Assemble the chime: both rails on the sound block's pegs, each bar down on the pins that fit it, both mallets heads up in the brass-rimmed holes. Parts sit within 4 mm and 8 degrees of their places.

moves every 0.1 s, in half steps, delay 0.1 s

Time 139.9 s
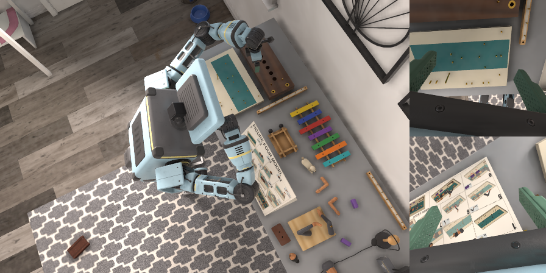C571 R481904374500600500484500599110e497886308 L514905477500600500516500401110e453884510

hold
R500494500 L500494500
R498482500e496482499 L498480500e498482498
R498466500500500498500e494466499 L498464500500500498500e496466497
R498454500e492454499 L498450500e495454495
R498448500e492452501 L498446500e497454491
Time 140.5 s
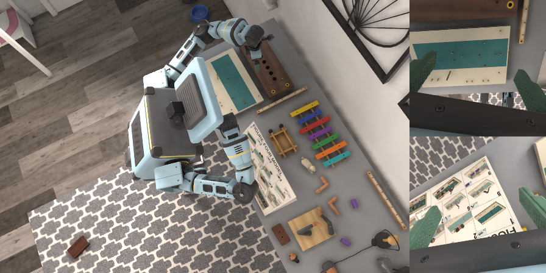C571 R481899374501600500484500599110e496881308 L513899478501600500516500401110e452880510

R500454500e492458501 L500454500500500500500e499458492
R500460500e492460499 L500460500e497462493
R500466500e492464497 L500464500e497464495
R500462500e490462496 L500462500e495460495
R500456500500500498500e488454498 L500456500e495456493
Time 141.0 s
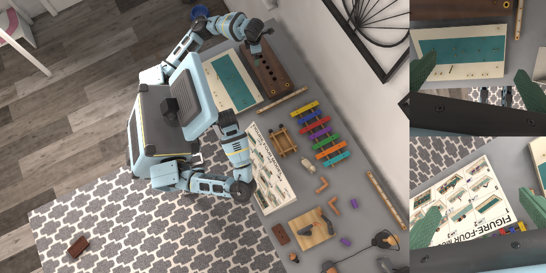C571 R480887374501600500484500599110e494870308 L513886477501600500516500401110e451868508

R500462500e488460496 L500462500e495460493
R500468500500500500500e488466496 L500470500e495464493
R502478500500500502500e487470494 L502480500e493468493
R504494501499500504500e493488495 L504500501500500502500e499486496
R504502501 L504506501
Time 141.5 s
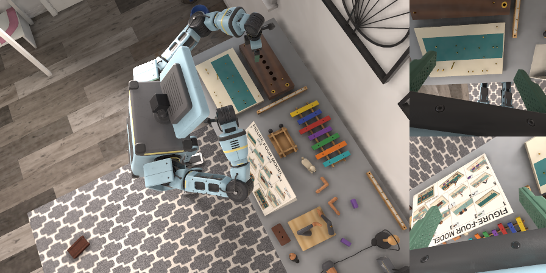C571 R480878374501600500484500599110e491859307 L513878477501600500516500401110e450858506

hold
R500494500 L500492500
hold
hold
B500499501
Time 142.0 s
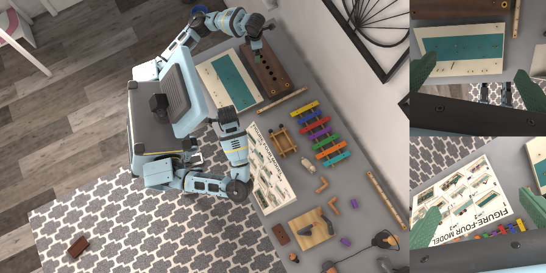C571 R481879374500600500484500599110e490859306 L513879477500600500516500401110e450858506

B500497502
B501495503
B501493505
B501491507
B501489508
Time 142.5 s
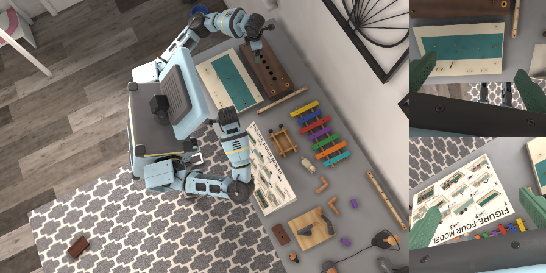C571 R482879373500600500483500599110e492859306 L513879477500600500517500401110e449858504

B501487509
B502484511
B502482512
B502481514
B502479515
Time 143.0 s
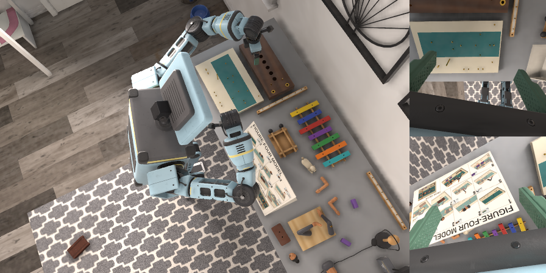C571 R484879368500600500479500598110e497859302 L512879473500600500521500402110e447858499

B503477517
B503475518
B503474519
B504472520
B504470521
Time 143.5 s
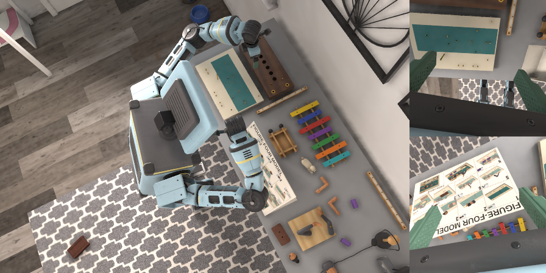C571 R489879362500600500472500596110e506859297 L509879469500600500527500404110e443858490

B504469522
B504468523
B504466524
B504465525
B504464525
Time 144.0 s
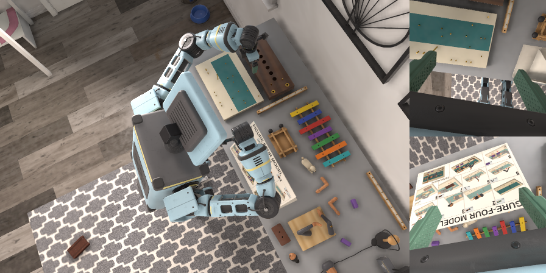C571 R496878354500600500464500593110e518859290 L507879462500600500536500407110e439858477

B504464526
B505463527
B505462527
B505461527
B505460528
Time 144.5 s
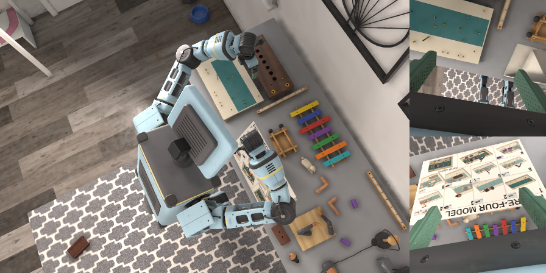C571 R505878345500600500455500589110e533859284 L505879453500600500545500411110e436858462

B505460529
B505460529
B505460528
B505460528
B505461528
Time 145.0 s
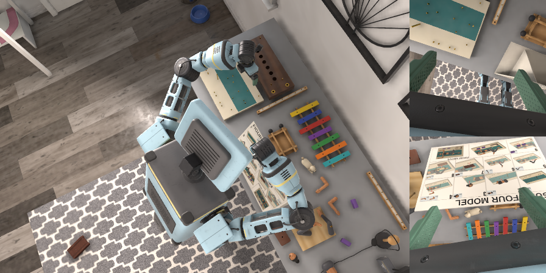C571 R516878337500600500445500584110e550859279 L503879444500600500555500416110e434858446

B505461528
B505461528
B505461528
B505462527
B505463527
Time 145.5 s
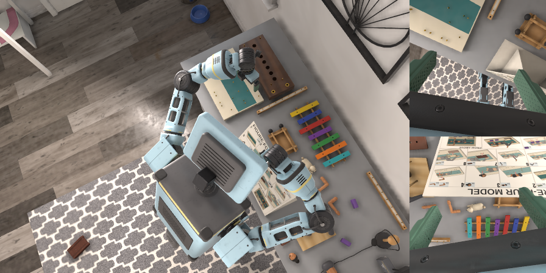C571 R527878330500600500437500577110e568859276 L503879435500600500563500423110e434858429

B505463526
B505464525
B504465525
B504467524
B504468523
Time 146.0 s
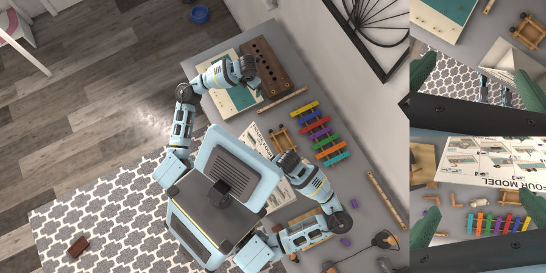C571 R538878324500600500429500571110e584859275 L504879427500600500571500429110e435858414

B504470522
B503471521
B503472520
B503474518
B503476517
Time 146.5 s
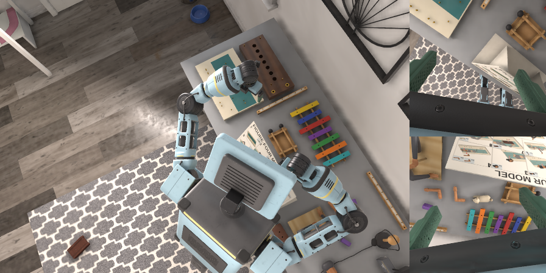C571 R547878321500600500424500565110e597859276 L505879421500600500576500435110e438858402

B503477516
B502479515
B502481514
B502483512
B502485511
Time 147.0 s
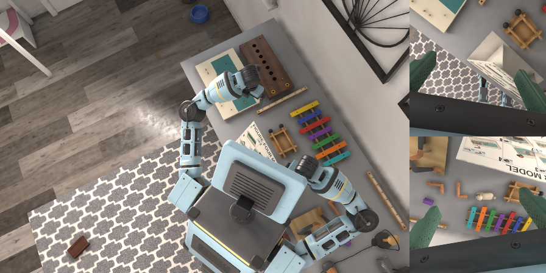C571 R554878319500600500420500560110e607859277 L506879416500600500580500440110e440858393

B501487509
B501489508
B501491506
B501494504
B501496503
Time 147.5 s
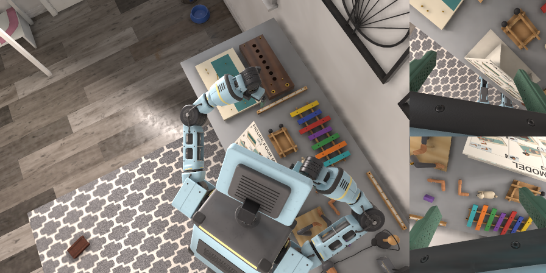C571 R558878318500600500418500558110e613859277 L507879413500600500582500442110e442858388

hold
hold
hold
R514516498500508500500e511498480
R533536497500518500500e525498457
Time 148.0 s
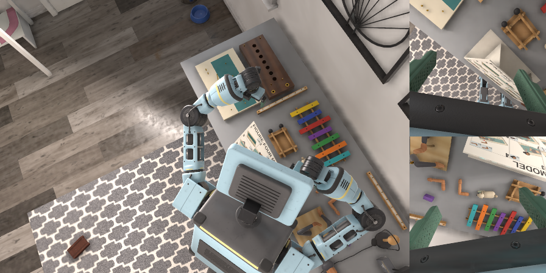C571 R558879318500600500418500558110e613859278 L507879413500600500582500442110e442858387

R551554496500526500500e533494436
R561568496500532500500e534492425
R566568494502536500500e529488422
R568574493500538500500e527514435
R568570495500538500500e523530447
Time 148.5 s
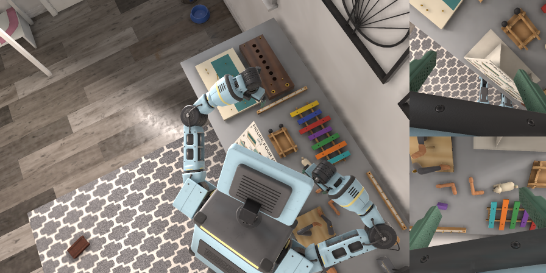C571 R574896317500600500438500579110e621858261 L507879413500600500582500442110e442858388

R568576495500536500500e522542453
R568570495500536500500e518538454
R566566492500536500491
R566550494502536498500
R564544494500536500479
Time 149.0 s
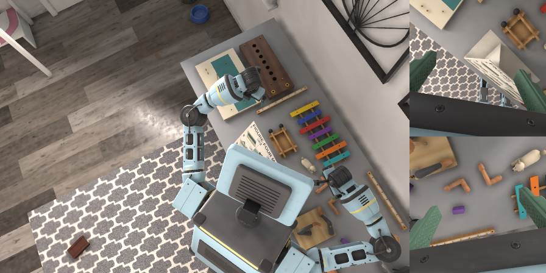C571 R592914315500600500469500595103e626867248 L507879413500600500582500442110e442857387

R566530494500536500500
R568520495500536498485
R568512493500536498500
R566506494500536500485
R566504494500536500500
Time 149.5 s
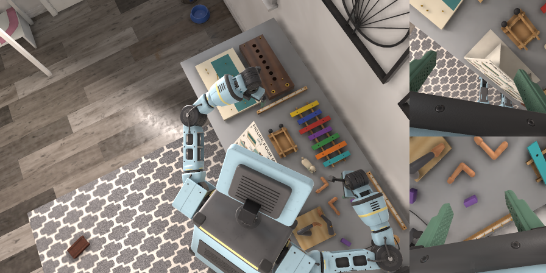C571 R611921313500600500504500600067e628872239 L507879413500600500582500442110e442857387

R566504494500538500488
R568510495500536498500
R568518495500536498493e502502490
R566530494500536500500e501504492
R566540494500536500500
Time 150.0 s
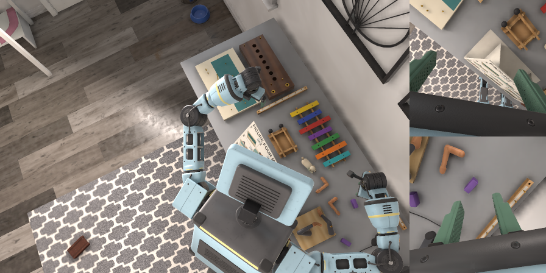C571 R629925312500600500538500592041e628873235 L507879413500600500582500442110e442857387

R567552497500536498500
R565568496500536498500
R566576494500536500500
R566578494500536500500
R568578495500536498500
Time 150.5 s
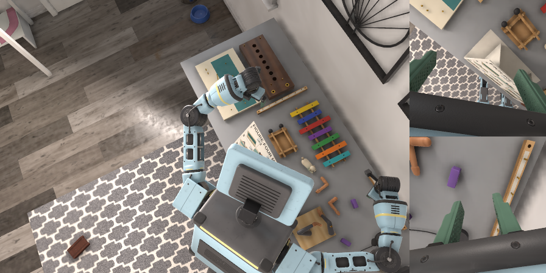C571 R645939310499600500565501576041e628879236 L507879413500600500582500442110e442858387

R568576495500536498500
R565574496502536498500
R563570496502534498500
R549554496500526500500
R533538497500518500500
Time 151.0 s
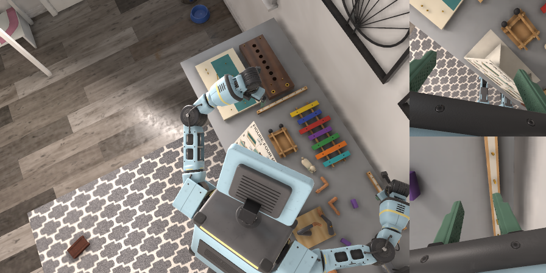C571 R665962309500600500588501548041e628888243 L507879413500600500582500442110e442858387

R516520501
R504506501500502498500
hold
hold
R510510489
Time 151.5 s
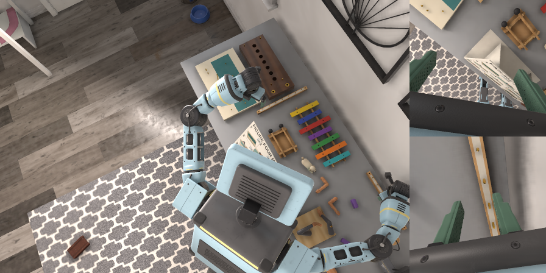C571 R668965308500600500591500543041e627891247 L507879413500600500582500442110e442858387

R518522479
R518532479
R512538488
R505538495
R502530500
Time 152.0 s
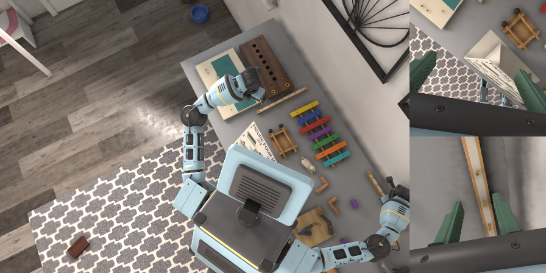C571 R672973304500600500590500543041e626894247 L507879413500600500582500442110e442858387

R500516500
hold
hold
hold
R500500500500502500468
hold
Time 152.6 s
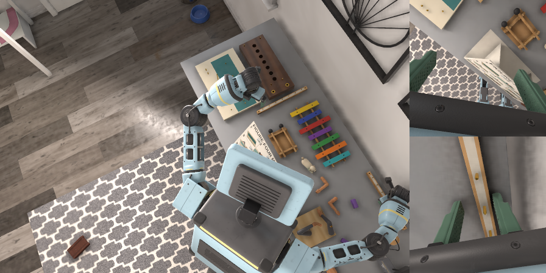C571 R672976304500600500591500542041e626896248 L507879413500600500582500442110e442858387

R500500500500500500500
hold
hold
hold
R500492500
R500478500
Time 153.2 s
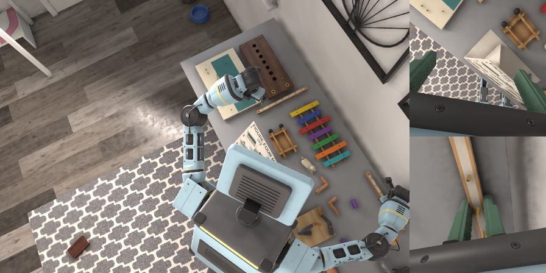C571 R672976304500600500591500542017e626896248 L507879413500600500582500442110e442858387

R500464500
R500454500e506470487
R498454500
R500462500
R500478500
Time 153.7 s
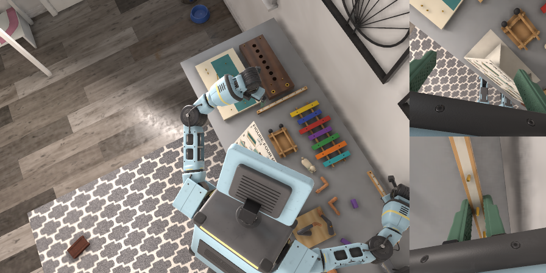C571 R672965304500600500591500542017e627890245 L507879413500600500582500442110e442858387

R500490502
hold
hold
R490490513500504500500
R475480528500510500500
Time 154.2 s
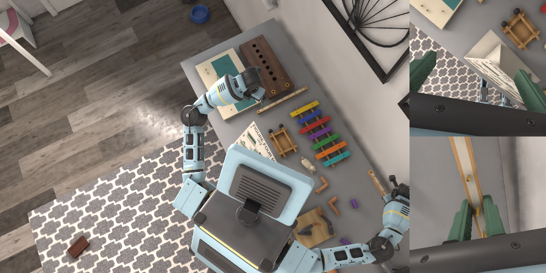C571 R671963305500600500591500542017e627889245 L507879413500600500582500442110e442858387

R456470546500516500500
R442466557500520500500
R434468560500524500500
R425476549500528500500
R424478506500528500500
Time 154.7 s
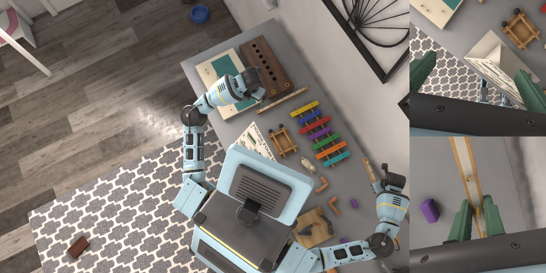C571 R657955318500600500597500524017e627886248 L507879413500600500582500442110e442858387

R425474460500526502500
R433466440500524502500
R442460444500522502500e503476432
R456468458500516502500
R470478473500510502500
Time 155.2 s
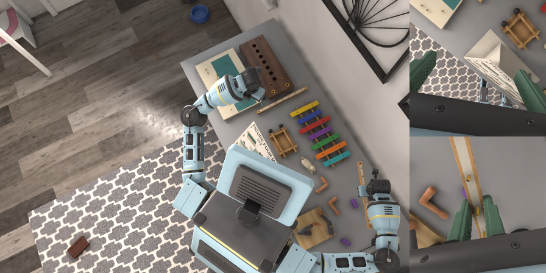C571 R639947309501600500600499501017e628882234 L507879413500600500582500442110e442857387

R484492483500506502500
hold
hold
hold
hold
B501502501
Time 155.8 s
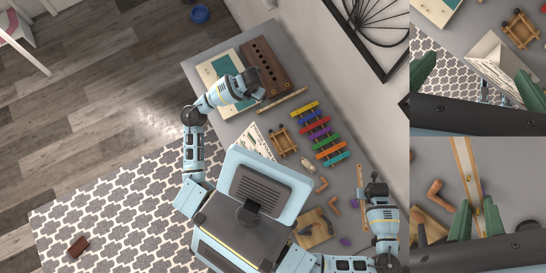C571 R636945306500600500600500498017e628880230 L507879413500600500582500442110e442857387

B503506503
B505511506
R497498504 B507515508
B509519510
B510523512
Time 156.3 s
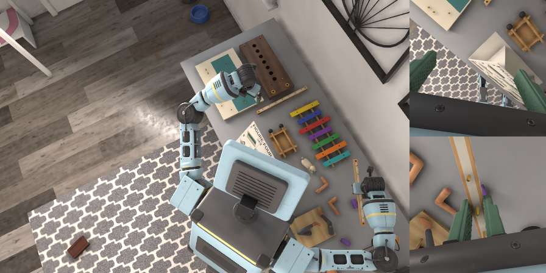C571 R632945314500600500600500500017e626880236 L501879419500600500583500444110e438857391

B512526514
B513529516
B514532517
B515534518
B516535519
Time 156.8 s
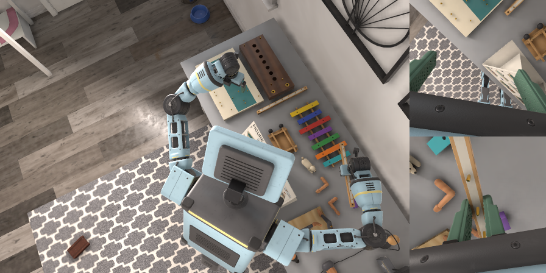C571 R620945337500600500600500506017e619880258 L483879434500600500586500449110e422857402

B516537520
B517538520
B517538520
B517537520
B516536519
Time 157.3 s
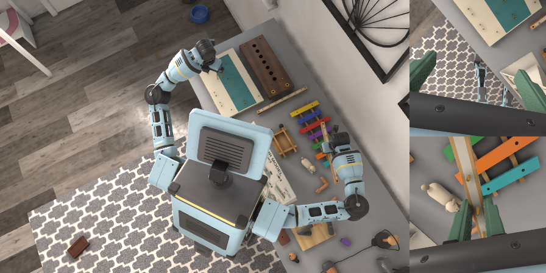C571 R601945366500600500599500513017e607880287 L457879452500600500590500456110e400857415

B515534518
B514533517
B514531517
B513528515
B511524513
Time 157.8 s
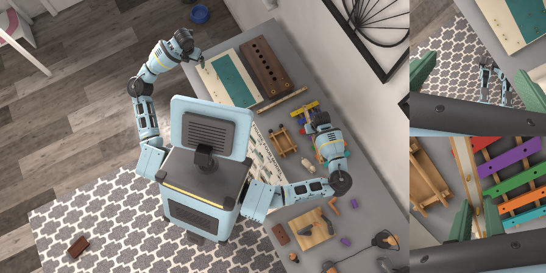C571 R583945391500600500598500520017e594880312 L434879467500600500592500462110e378857426

B509521511
B508517509
B506513507
B504509505
hold
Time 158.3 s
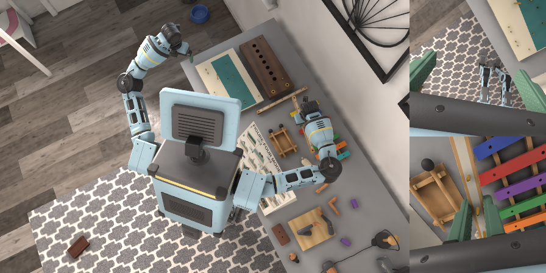C571 R573945403500600500597500524017e586880327 L421879474500600500594500465110e366857432

B503502502
B509506505
B517512510
B526519515
B533525520
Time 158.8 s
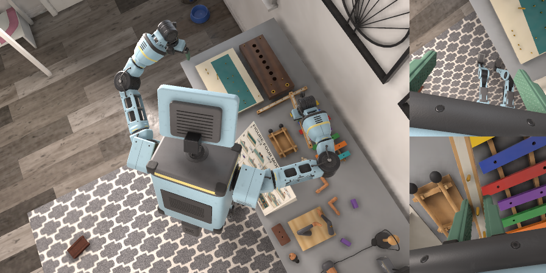C571 R570945412499600501597500526017e584880334 L416878479500600501595500467110e362857435

B539529524
B544532526
B547534528
B548536529
B548536529
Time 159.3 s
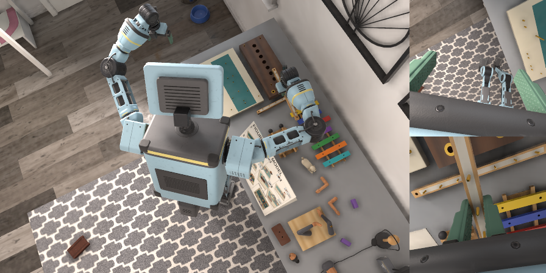C571 R552945452500600500594500535017e574880374 L392879504500600500597500477110e344857454

B547535529
B545533527
B541530524
B535526521
B528521518
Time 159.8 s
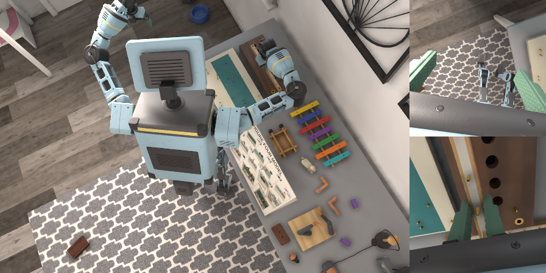C571 R528945492500600500590500544017e558880417 L364879528500600500599500487110e321857473

B521515513
B513509508
hold
hold
hold
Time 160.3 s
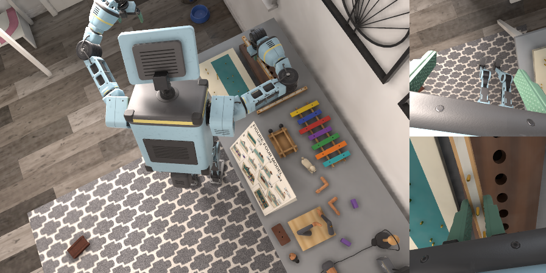C571 R519945505500600500588500548017e550880434 L354879534500600500600500490110e311857479

hold
hold
hold
hold
hold
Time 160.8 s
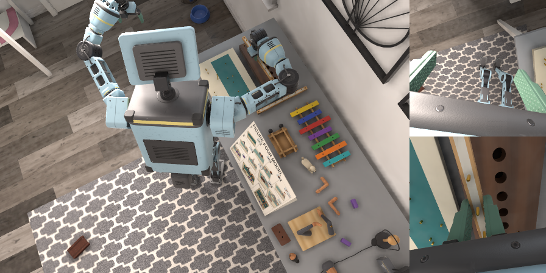C571 R519945504500600500588500548017e551880434 L354879534500600500600500490110e311857479

R498514502
R497532506
R497546504
R499550504
R500544502
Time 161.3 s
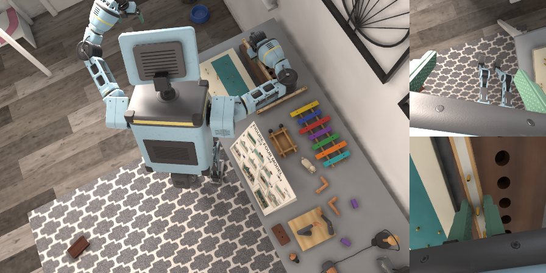C571 R519951505500600500588500548017e550882435 L354879534500600500600500490110e311857479

R498532500
R500516500
R500506500
hold
hold
R504500501
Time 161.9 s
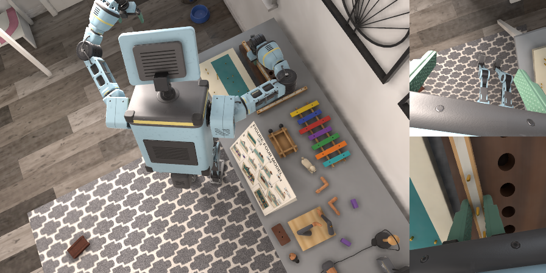C571 R519959505500600500588500548017e549885436 L354879534500600500600500490110e311857479

R506500501498500498500
R504504501
R500506500
R500508500
R500510500
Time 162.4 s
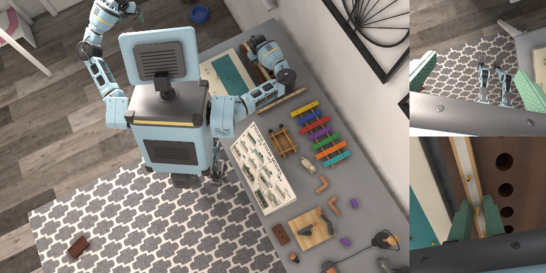C571 R520959505501600499588500548017e549886437 L354879534500600500600500490110e311857479

R500514500
R500516500
R500516500
R502514500
R502508500
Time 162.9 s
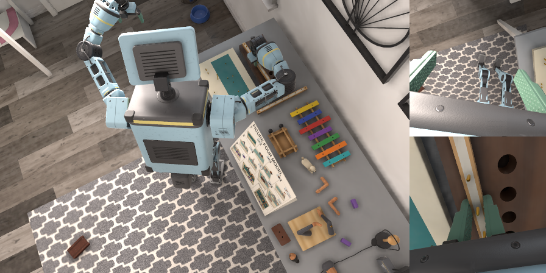C571 R520963505501600499588500548017e548887437 L354879534500600500600500490110e311857479

R500502500
hold
hold
R500500500500500500515
R500500500500500500513
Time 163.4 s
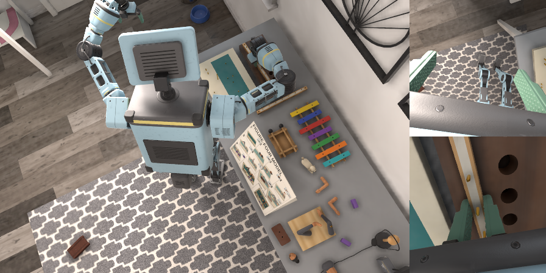C571 R520964505500600500588500548018e548888437 L354879534500600500600500490110e311857479

hold
hold
R500488500
R500466500
R505448493500506500500
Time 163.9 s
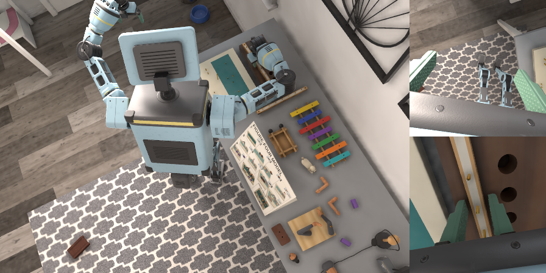C571 R520962505500600500588500548030e548887437 L354879534500600500600500490110e311857479

R513446480500516500500
R521454469500526500500
R526474462500534500500
R529486460500536500500
R529490460498536500500
